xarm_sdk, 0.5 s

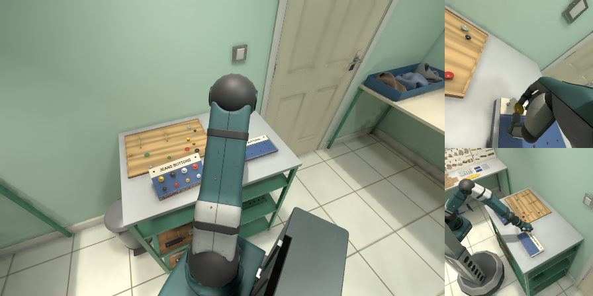R 270 -536 48, 0 0 -100, 34 -94 0, 10, tips 17 28 106, 18 64 108, 6 44 69. Base. Head -60 46. Camera -20 103 748, 35 -60 -72, -87 -50 0
arm.set_servo_cartesian([269.8, -535.9, 47.8, 179.9, -0.1, 19.8])
arm.set_gripper_position(90)
arm.move_thumb(17.0, 28.4, 106.2)
arm.move_index(17.7, 63.6, 107.6)
arm.move_middle(6.2, 43.6, 68.8)
base.move(0.0, 0.0, 0.0)
head.move(-60.1, 45.9)

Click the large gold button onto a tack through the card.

arm.set_servo_cartesian([248.8, -537.1, 29.7, 180.3, 0.1, 17.9])
arm.set_gripper_position(69)
arm.move_thumb(16.9, 29.4, 105.5)
arm.move_index(17.7, 60.7, 106.5)
arm.move_middle(6.2, 43.5, 69.5)
base.move(-0.3, 0.0, 0.0)
